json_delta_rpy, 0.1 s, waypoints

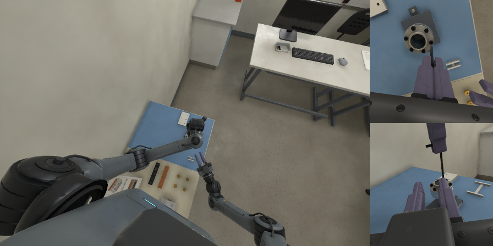R 309 -20 181, 61 79 0, 79 -61 0, 24. L 405 64 214, 0 0 -100, -37 -93 0, 4. Base. Camera 207 25 1013, 29 16 -94, 47 -88 0

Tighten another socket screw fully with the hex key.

{"right": {"position": {"x": -0.2, "y": 0.9, "z": -0.2}}, "left": {"position": {"x": -0.4, "y": 0.0, "z": -0.5}, "rotation": {"roll": 0.1, "pitch": -0.1, "yaw": 0.2}, "grip": 0.00}, "base": {"forward": -0.4, "left": 0.6, "turn_left": 0.0}}
